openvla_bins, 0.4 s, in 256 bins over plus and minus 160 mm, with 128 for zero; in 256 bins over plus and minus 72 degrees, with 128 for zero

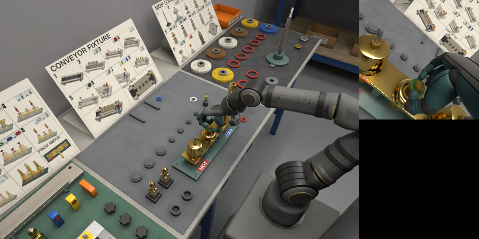R 98 34 923, -7 77 63, -83 -40 39, 14, tips 14 20 91, 14 57 92, 5 37 61. Base. Camera 779, -1 -69 -72

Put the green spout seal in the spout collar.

128 132 131 104 117 138 41 128 128 128 128 128 128 128 128 128 128 128 128
